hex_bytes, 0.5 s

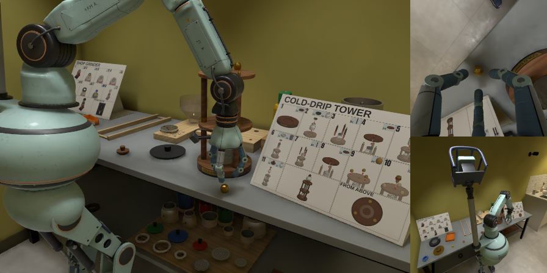R 59 411 834, 0 100 0, 34 0 94, 45, tips 0 -30 146, 27 15 146, -26 15 146. Base. Camera 473, 0 34 94, 100 0 0

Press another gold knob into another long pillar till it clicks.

80180C882800800800AF1800800800800800800800800800800800800
